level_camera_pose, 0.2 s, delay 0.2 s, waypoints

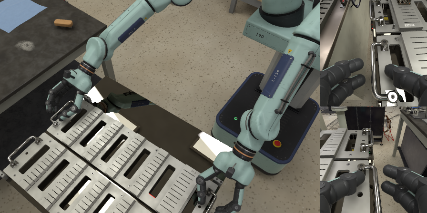R -382 809 526, -56 46 -69, -76 4 64, 28, tips 0 -26 176, 15 25 178, -15 25 177. L 147 808 195, -42 69 -59, -82 -2 57, 34, tips 0 30 176, 15 -26 178, -15 -26 178. Camera 852, -1 83 56, 100 1 0
R404702382444546431424504564028t500500500i500500500m500500500 L537702299458569441418498557034t500500500i500500500m500500500

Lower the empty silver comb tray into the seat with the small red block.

R409689388444547432424504565056t500487500i500513500m500514500 L541689305457570442418498558056t500510500i500487500m500488500
